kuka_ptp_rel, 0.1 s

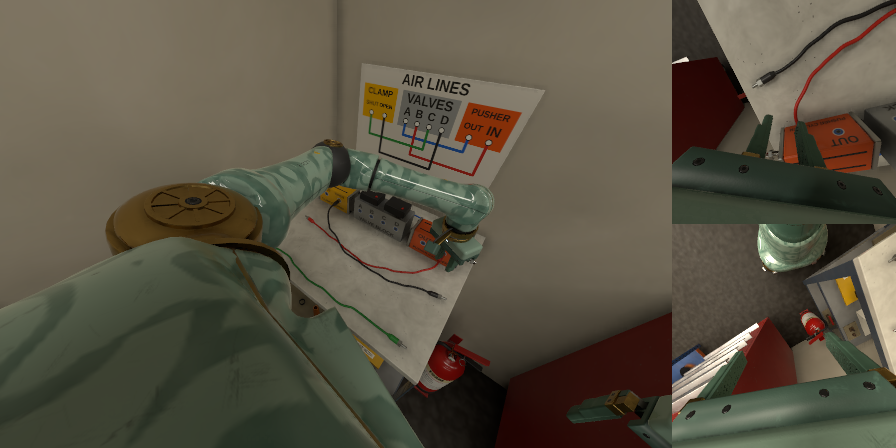R joints 104 36 -108 118 -115 90 -127, 389 -134 185, 0 0 -100, 0 100 0, 110. L joints 76 42 -87 91 98 -90 67, 518 222 95, 13 -3 -99, 19 98 0, 32. Torso joints 406. Base. Head 59 45. Camera 87 70 586, 37 61 -70, 85 -52 0

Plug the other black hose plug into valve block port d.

L: PTP_REL {A1 -0.45, A2 0.07, A3 0.66, A4 0.13, A5 0.63, A6 0.17, A7 -6.70}
L: GRIP(36.1)
